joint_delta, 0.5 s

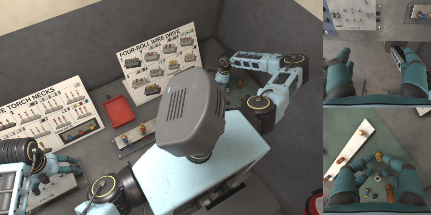R joints 66 75 -97 90 -97 60 -118, 414 -442 29, -1 0 -100, 71 -70 0, 21, tips 19 -18 131, 19 19 131, -19 19 131, -19 -19 132. L joints 63 125 -44 142 -63 92 -66, 244 373 333, 0 0 -100, 0 -100 0, 112, tips 19 66 131, 19 -66 131, -19 -66 131, -19 66 131. Torso joints 785. Base. Camera -88 165 1079, 45 -23 -86, -49 -87 -2

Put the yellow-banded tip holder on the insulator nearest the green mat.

R497494500491502496497501t500499500i500500500m500500500r500501500 L499499500500500500500500 B500500500
